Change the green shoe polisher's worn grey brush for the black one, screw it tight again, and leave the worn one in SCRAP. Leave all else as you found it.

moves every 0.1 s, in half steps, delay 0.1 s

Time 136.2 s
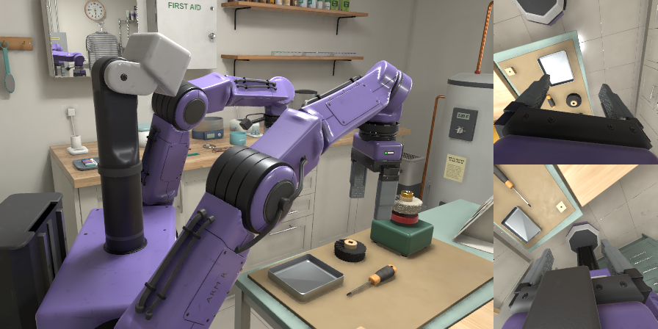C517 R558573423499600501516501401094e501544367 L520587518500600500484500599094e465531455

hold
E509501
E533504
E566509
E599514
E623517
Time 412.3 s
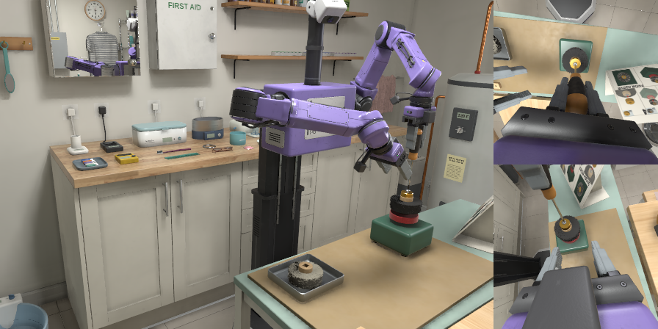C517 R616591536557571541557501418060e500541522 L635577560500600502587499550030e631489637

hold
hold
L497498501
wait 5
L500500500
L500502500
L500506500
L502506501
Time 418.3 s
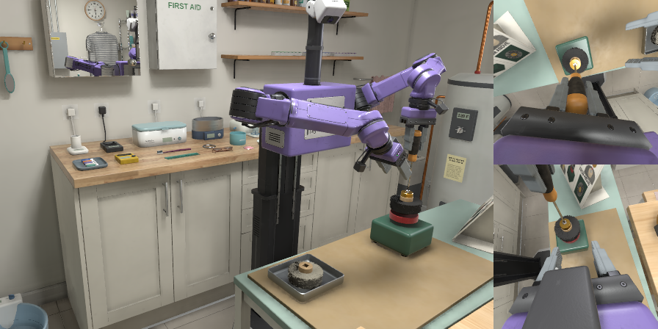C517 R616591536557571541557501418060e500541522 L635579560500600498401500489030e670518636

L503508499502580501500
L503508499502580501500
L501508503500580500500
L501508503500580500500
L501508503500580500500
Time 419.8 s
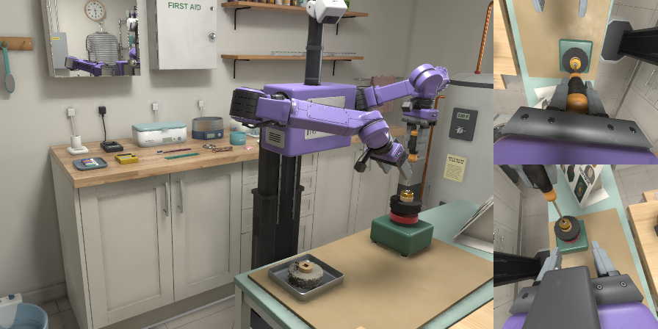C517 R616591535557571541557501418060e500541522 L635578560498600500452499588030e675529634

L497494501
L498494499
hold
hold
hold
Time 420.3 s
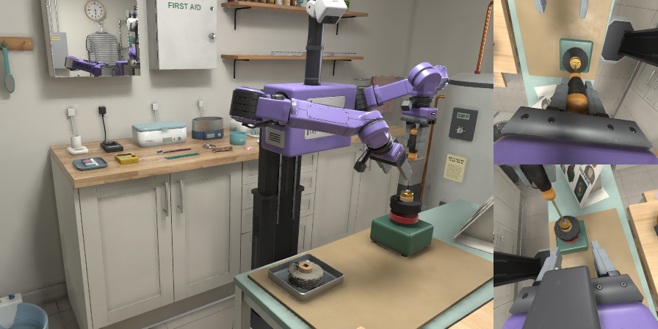C517 R616591535557571541557501418060e500541522 L635577560499600500450500587030e675528633

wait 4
L500500500500498500500e504512497
L500500500500470500500e504510497
L500500500500432500500
L501498498500400500500
L501498498500384500500
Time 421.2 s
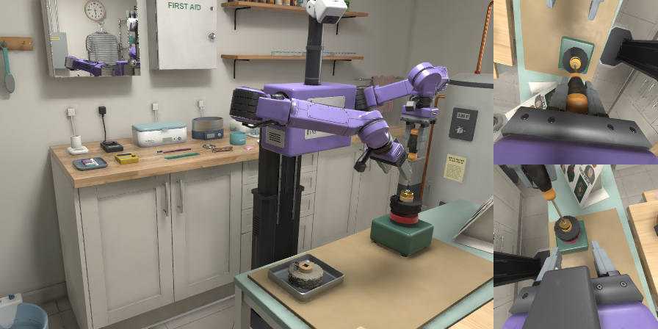C517 R616591535557571541557501418060e500541522 L635577560499600500434499575030e675529633

L501498498500378500500
L497498501498376499500
L499500502498376499500
L499500502498376499500
L503500499500376500500
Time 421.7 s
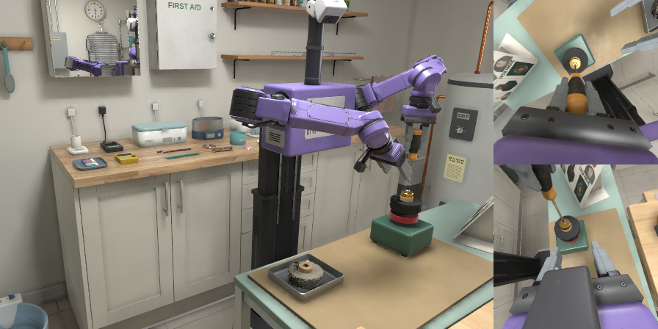C517 R616591536557571541557501418060e500541522 L635577560500600499400500502030e671519635

L503498499500376500500
L503498499500376500500e469456509
L501498503498376499500
L502498501500376500500
L502498501500374500500
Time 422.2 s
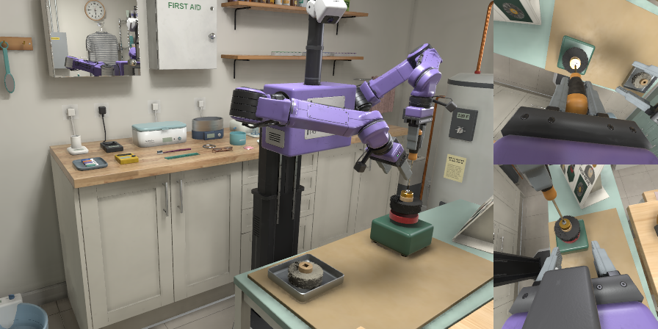C517 R616591535557571541557501418060e500541521 L635577560500600499433500426030e665510637

L502498501500374500500
L501498498501374498500e458462503
L500498500501376498500
L500500500501376498500
L502498501500376500500e447464503
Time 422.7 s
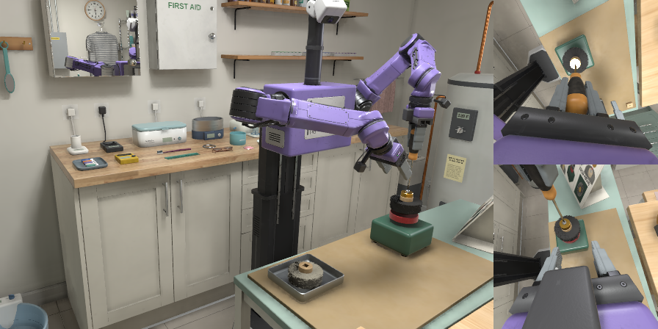C517 R616591536557571541557501418060e500541521 L635577560501600500512500401030e656501638

L500498504498376499500
L500498504498376499500
L500498500501376498500
L502498501500376500500e434472494
L501498498500374500500
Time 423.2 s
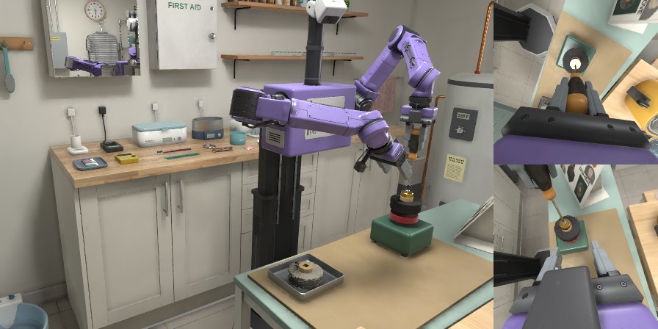C517 R616591536557571541557501418060e500541522 L634577560501600501582500443030e644494638

L503500499500374500500
L502500501500374500500
L502498501500376500500
L497498501499378497500
L496498500499406497500
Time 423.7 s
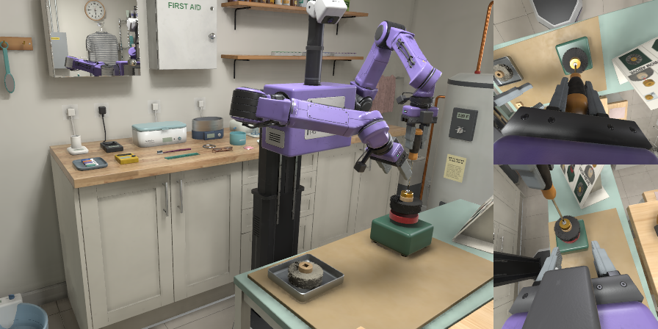C517 R616591536557571541557501418060e500541522 L635577560500600502597500525030e631490637

hold
L501498498500474500500
L503500499
hold
L502500501
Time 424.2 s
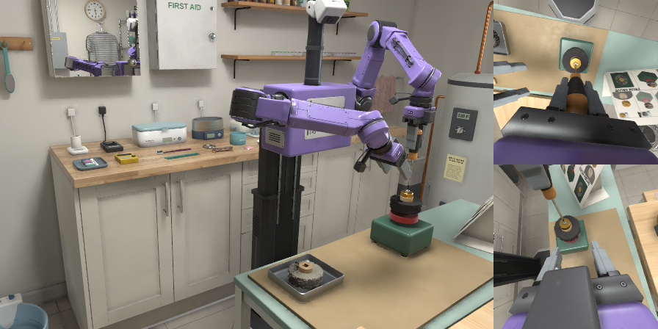C517 R616591536557571541557501418060e500541522 L634577560500600502583499556030e623489635

hold
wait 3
L499500502
hold
hold
L497498501
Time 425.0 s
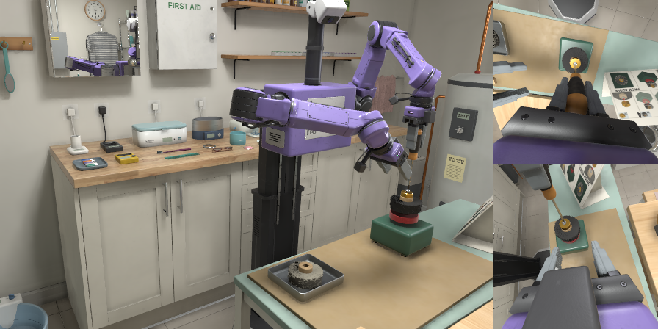C517 R616591536557571541557501418060e500541522 L634577560500600502583499556030e623489635

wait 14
L500500500
L500502500
L500504500
L502506501
L502506501
L500506500
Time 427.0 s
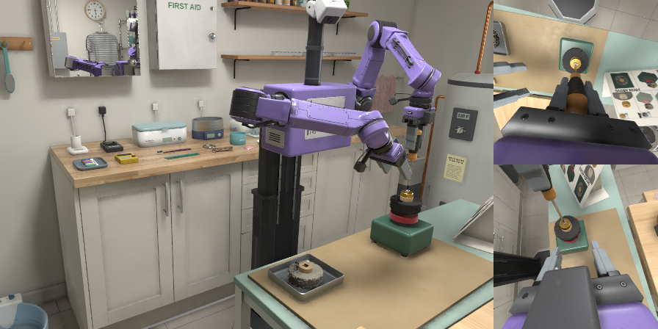C517 R616591536557571541557501418060e500541522 L634578560500600502583499556030e623489635

L500506500
L500506500
L500506500
hold
hold
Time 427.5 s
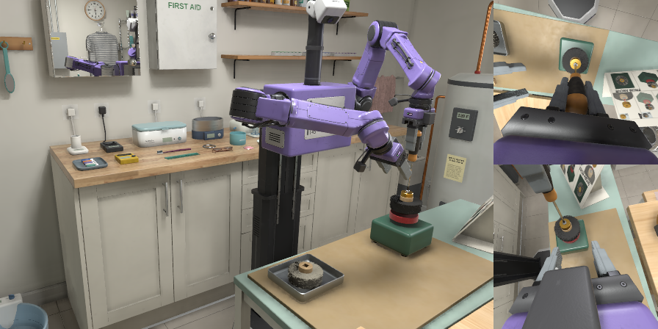C517 R616591536557571541557501418060e500541522 L634578560500600502583499556030e623489635

hold
hold
L500506500
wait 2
L500508500500510500500
L500508500500532500500
L499508502500554500500
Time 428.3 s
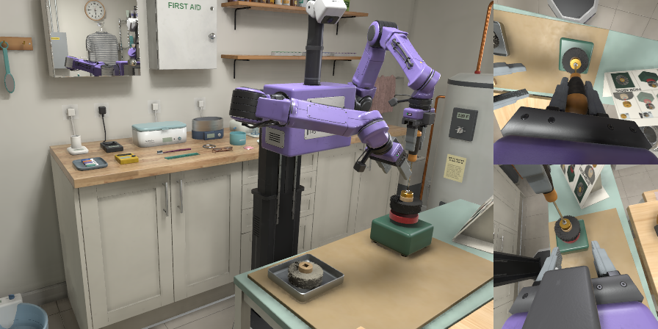C517 R616591536557571541557501418060e500541522 L634579560501600502584499553030e623489635

L504508500501568503500
L504508500501576503500
L504508500501578503500
L501508498502580501500
L500508500500580500500
